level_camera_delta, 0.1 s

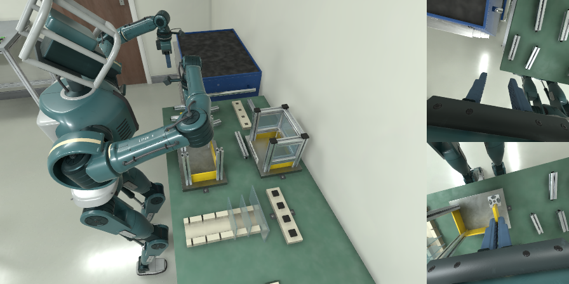R -104 617 753, -14 99 -3, -19 0 98, 4. L -228 596 1124, 0 100 2, 19 2 -98, 43. Base. Camera 857, 0 73 69, 100 0 0

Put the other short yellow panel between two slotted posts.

R500504500500500500496 B500500500
